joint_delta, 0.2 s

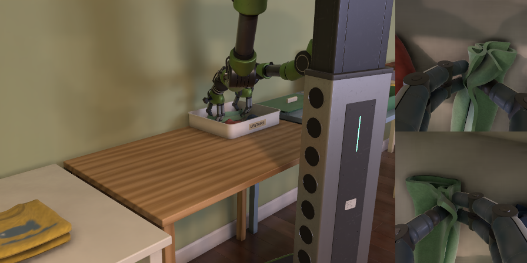R joints -5 25 58 21 -47 147, 671 -145 33, 0 0 -100, -88 -48 0, 0, tips 0 -19 143, 12 -2 144, -12 -3 145. L joints -23 22 63 -29 -54 -132, 624 40 33, 0 0 -100, 97 25 0, 2, tips 0 19 143, 12 0 145, -12 0 145. Torso joints 699. Base. Camera -1006 971 589, 85 -43 -31, -46 -89 -1

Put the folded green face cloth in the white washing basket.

R500499501500499500500t500519491i500486492m500484491 L501498504502499496498t500482493i500515492m500515491 B500500500
